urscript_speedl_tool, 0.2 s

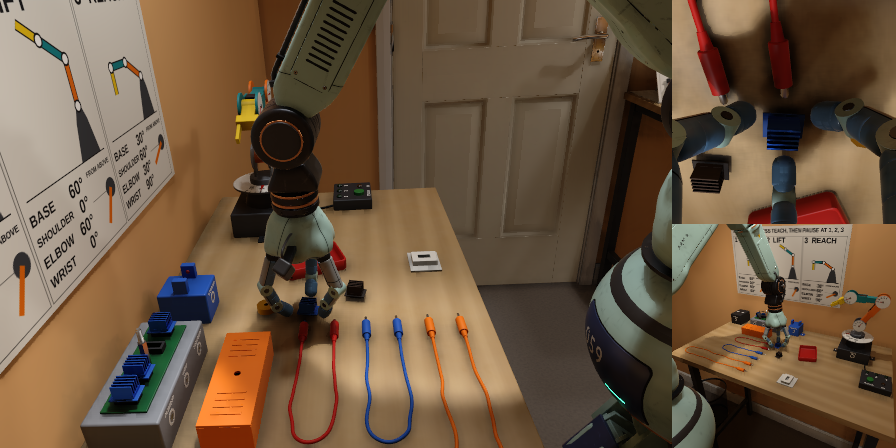R -65 408 606, 1 100 7, -79 -4 61, 42, tips 0 -30 146, 25 14 146, -25 14 146. Base. Camera 433, -3 43 90, 100 6 0

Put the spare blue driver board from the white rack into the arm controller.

speedl(in_tool([0.000, 0.000, 0.000, 0.00, -0.02, 0.07]), a=5)
rq_move(180)
set_thumb([0.000, 0.000, 0.000])
set_index([0.000, 0.000, 0.000])
set_middle([0.000, 0.000, 0.000])
set_base([0.000, 0.000, 0.00])
